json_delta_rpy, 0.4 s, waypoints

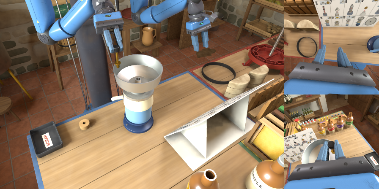R 426 -74 419, 83 -16 -54, -19 -98 0, 21. L 434 344 302, 32 12 -94, -13 -98 -17, 39. Base. Camera 987 -316 776, -61 38 -69, 52 85 1

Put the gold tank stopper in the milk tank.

{"right": {"position": {"x": 17.4, "y": 60.8, "z": -8.0}, "rotation": {"roll": 0.3, "pitch": -0.2, "yaw": 14.4}, "grip": 0.01}, "left": {"position": {"x": 0.1, "y": 0.1, "z": 0.0}}, "base": {"forward": 0.2, "left": -0.2, "turn_left": 0.0}}
